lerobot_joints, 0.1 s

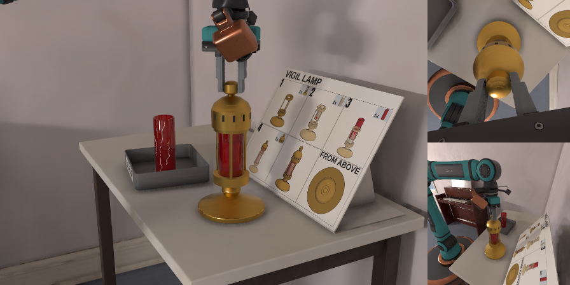R joints 0 -6 98 0 88 137, 593 -2 279, 0 0 -100, 68 -73 0, 31. Camera 29 -873 482, 49 82 -30, 86 -52 -1
{"j1.pos": 0.3, "j2.pos": -6.2, "j3.pos": 98.0, "j4.pos": 0.1, "j5.pos": 88.1, "j6.pos": 137.0, "grip.pos": 28}

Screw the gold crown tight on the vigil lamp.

{"j1.pos": 0.2, "j2.pos": -6.2, "j3.pos": 98.0, "j4.pos": 0.1, "j5.pos": 88.1, "j6.pos": 159.1, "grip.pos": 0}
